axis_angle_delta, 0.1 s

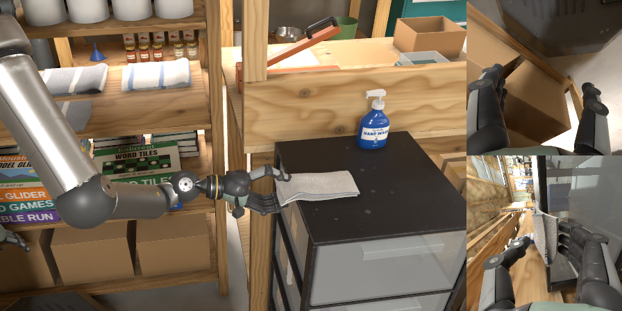R 491 -583 881, 68 -72 -13, -10 8 -99, 44, tips 0 -32 145, 23 30 147, 0 30 147, -23 30 147. L 98 248 437, 9 0 -100, -97 21 -9, 126, tips 0 75 145, 23 -74 147, 0 -74 147, -23 -74 147. Camera -237 -1004 1571, 64 50 -58, 61 -79 -1

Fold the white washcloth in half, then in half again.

right position: 0.2 -0.3 0.1; rotation: 0.77 0.64 -0.05 0.3; gripper: 4.5; thumb: 0.0 0.0 0.0; index: 0.0 0.1 0.0; middle: 0.0 0.1 0.0; ring: 0.0 0.0 0.0
left position: 0.0 0.0 0.0
